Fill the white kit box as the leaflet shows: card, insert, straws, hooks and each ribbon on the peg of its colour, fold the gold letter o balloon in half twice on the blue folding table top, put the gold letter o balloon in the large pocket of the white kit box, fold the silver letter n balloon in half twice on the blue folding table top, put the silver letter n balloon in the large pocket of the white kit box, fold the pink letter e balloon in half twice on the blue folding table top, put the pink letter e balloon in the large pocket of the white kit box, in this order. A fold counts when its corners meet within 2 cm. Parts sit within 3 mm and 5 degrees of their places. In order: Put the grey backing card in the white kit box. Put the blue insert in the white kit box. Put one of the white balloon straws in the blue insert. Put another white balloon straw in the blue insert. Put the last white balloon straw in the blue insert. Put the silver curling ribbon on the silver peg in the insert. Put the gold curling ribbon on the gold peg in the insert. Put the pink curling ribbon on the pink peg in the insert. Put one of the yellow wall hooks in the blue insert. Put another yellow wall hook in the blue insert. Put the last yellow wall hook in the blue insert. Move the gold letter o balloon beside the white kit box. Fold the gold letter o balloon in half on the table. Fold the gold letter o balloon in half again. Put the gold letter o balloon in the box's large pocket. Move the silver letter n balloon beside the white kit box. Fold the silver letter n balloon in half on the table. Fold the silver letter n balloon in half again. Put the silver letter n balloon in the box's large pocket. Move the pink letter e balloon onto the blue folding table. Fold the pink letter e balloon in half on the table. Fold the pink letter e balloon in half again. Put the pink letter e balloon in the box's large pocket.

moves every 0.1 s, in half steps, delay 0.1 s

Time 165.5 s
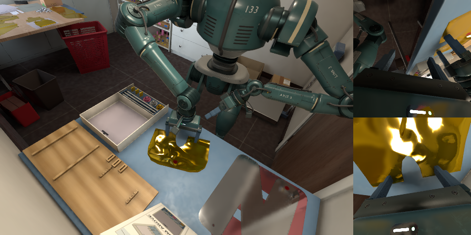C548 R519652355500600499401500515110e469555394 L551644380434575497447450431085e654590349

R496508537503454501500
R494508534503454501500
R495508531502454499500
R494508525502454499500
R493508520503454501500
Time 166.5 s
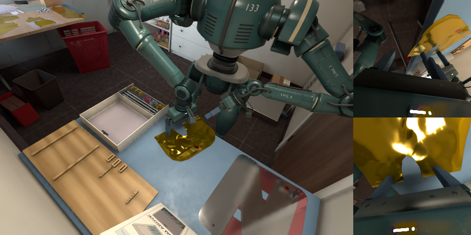C548 R516652366500600500422500438110e465552397 L551644380434575497447450431085e654589349

R493508500500470500500
R493508500500474500500
R492508498502480499500
hold
hold
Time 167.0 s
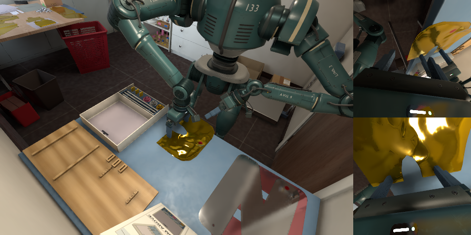C548 R515652365500600500438500422110e465552398 L551644380434575497447450431085e654589349

hold
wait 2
R499490503
R500470500503500501490
R506452494507514500490
R511448491513530502460
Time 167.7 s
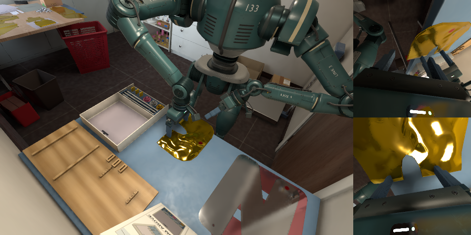C548 R515647365500600501437501423101e464549398 L551644380434575497447450431085e654589349

R517466485521548504460e525486483
R523488480527564503460
R528496476530570503460
R528498476531570505465
R530498475528570504500
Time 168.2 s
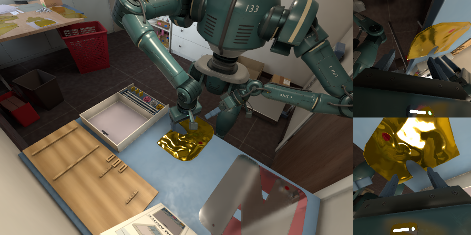C548 R521641360504597523406511468067e473552392 L551644380434575497447450431085e654590349

R530498475528570504500
R530498475528570504500
R530498475528568504500
R530498475527564503500
R525498476524558502500
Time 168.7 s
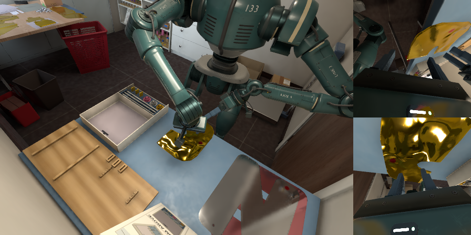C548 R529640353522588541407507536045e482560388 L551644380434575497447450431085e654590349

R518498483517542501500
R510498489509524504500
R507500496504510502500
hold
hold
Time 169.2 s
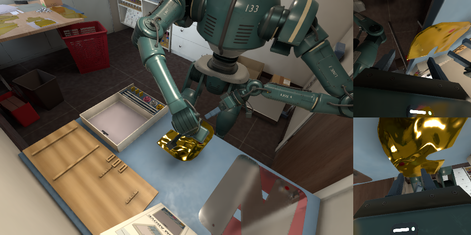C548 R532640350533584544421499561045e484563387 L551644380434575497447450431085e654590349

hold
R493518500 L487502494497500502500
R490536499 L473506486495500503500
R491544501500502500500 L460508480494500506500
R491542501 L455512475491500508500
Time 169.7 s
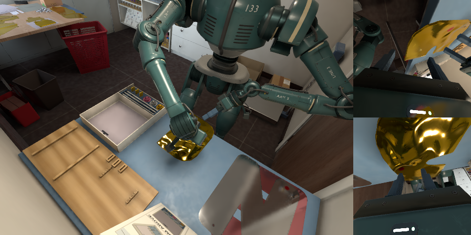C548 R531646350533584543421500561045e485567387 L546645377432573494448447433085e650592348

R494534501 L467524480489500509500
R498522501 L484536489487500510500
R500510500 L487530487489500509500
R500508500 L482520478492500507500
L480508475
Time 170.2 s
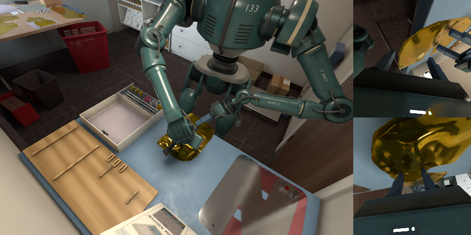C548 R530651350533584543421500561045e486570388 L539652372427567487453436439085e647598350

L485502479498500501500
L492500486
L497500495
hold
hold
hold
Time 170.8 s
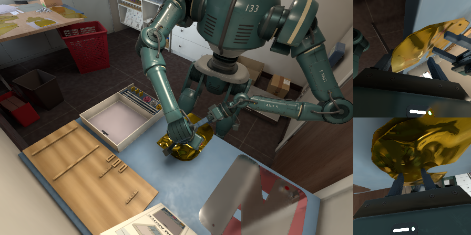C548 R530651350534584543421500561045e486570388 L537652369426566487453436440085e645598349

L504490502500500500487e500490496
L505478504500500500473
L505472504
L503470505500500500472
L501466502
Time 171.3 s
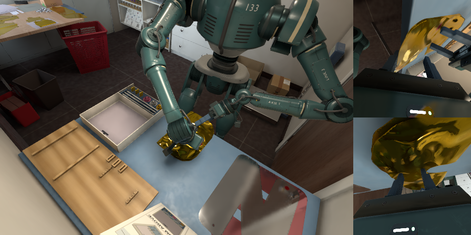C548 R530651350534584543421500561045e486570388 L538646371426566487453436440054e646595348

L498466497500500500476
L496468493
L493470492500500500482
L491472489
L491476489502500499489
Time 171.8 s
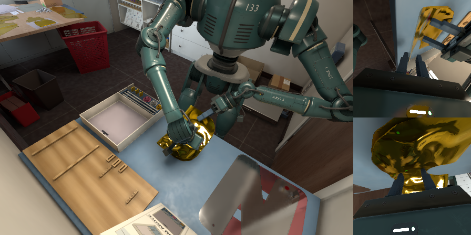C548 R530651350534584543421500561045e486570388 L537638369426566486453435440018e645591345

L490480487
L490484487503500498500
L493490492503500498497
L497494495503500498500
L498498497502500499505
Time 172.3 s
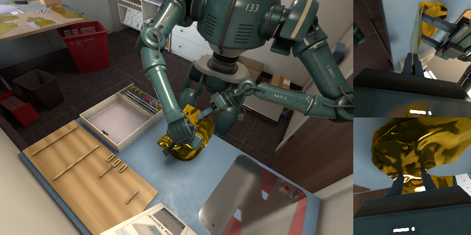C548 R530651350534584543421500561045e486570388 L535634367427568488452438438004e643588342

hold
hold
L500502500502500499495
hold
hold
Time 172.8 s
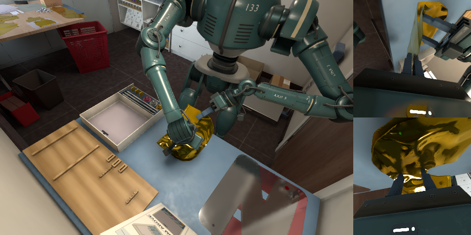C548 R530651350534584543421500561045e486570388 L535634367428568489452439438002e643588342

hold
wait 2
L499494498505500497500
L497488495509500492500
L493484488515500486500
L487482482522500482500
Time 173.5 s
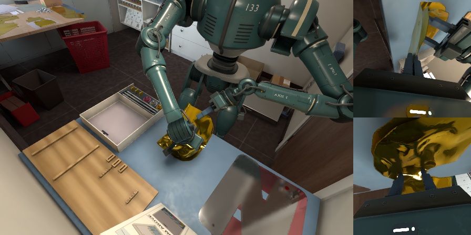C548 R530651350534584543421500561045e486570388 L534632365432573493448446434002e640585339

L481480476525500480500e464450468
L479482473525500480500e462452471
L479484473525500480500e462456476
R498508501 L480486475525500480500
R491500496 L483490480521500485500
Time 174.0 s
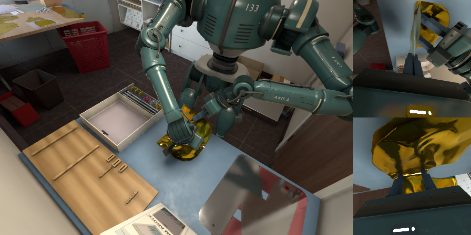C548 R530650350534584543421500561045e486570388 L528628358447584512441474424002e630573332

R480488493 L488490484516500488500
R457468495 L495494491511500491500
R436450501 L498498497506500494500
R414440516497500502500 L497502495505500497500
R403438532493500504535e412428543 L494502494509500495500
